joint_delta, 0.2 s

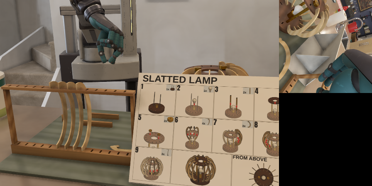R joints -4 109 155 25 -74 -76, 753 119 1222, 41 -17 -90, 31 95 -4, 10, tips 15 35 122, 23 60 122, 6 60 123, -9 32 78, -18 32 71. Torso joints 709. Base. Camera 1697 202 1412, -95 1 -30, 2 100 -3

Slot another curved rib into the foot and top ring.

R545484514544500437501t500500500i500500500m500500501r500499500l500500500 B500500500
